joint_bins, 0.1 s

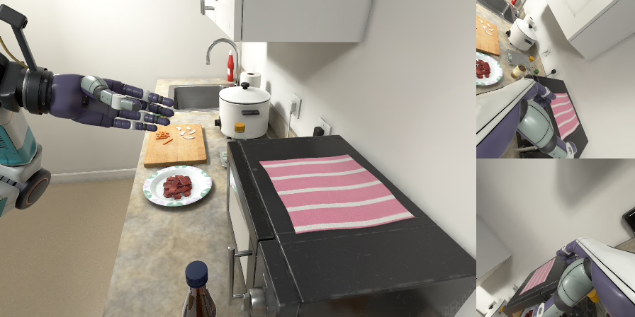R joints 38 12 -24 142 25 -73 98, 437 46 1284, 23 97 -10, 97 -21 15, 93, tips 15 -10 122, 21 103 119, 4 105 123, -13 105 119, -28 101 98. L joints 17 70 44 138 65 -93 138, 398 383 1371, 88 -45 -13, -39 -85 35, 85, tips 15 3 122, 21 -97 121, 4 -98 123, -12 -98 120, -28 -97 101. Torso joints 448. Camera 452 -35 1524, 17 84 -52, 98 -18 3

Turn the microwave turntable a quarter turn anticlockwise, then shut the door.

128 128 128 128 128 128 128 255 128 128 128 128 128 128 128 128 128 128 128 128 128 128 128 124 124 128 126 130 129 113 182 128 125 128 128 130 128 128 131 128 128 131 128 129 130 129 128
